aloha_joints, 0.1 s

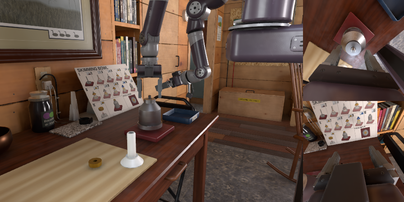R joints 0 55 49 90 1 -82 0, 512 -189 927, 93 -1 -37, -1 -100 0, 94. L joints -21 44 31 81 -1 25 139, 450 42 930, 0 1 -100, -88 -47 0, 70. Torso joints 834. Base. Camera 12 752 1103, 50 -83 -23, -86 -52 -1
[-0.362, 0.764, 0.533, 1.418, -0.011, 0.431, 2.428, 0.75, -0.008, 0.956, 0.854, 1.577, 0.015, -1.434, 0.002, 1.00, 0.834, 0.000, 0.000, 0.000]

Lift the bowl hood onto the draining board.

[-0.368, 0.809, 0.540, 1.389, -0.008, 0.400, 2.431, 0.79, -0.007, 0.956, 0.855, 1.577, 0.014, -1.436, 0.002, 1.00, 0.834, 0.000, 0.000, 0.000]
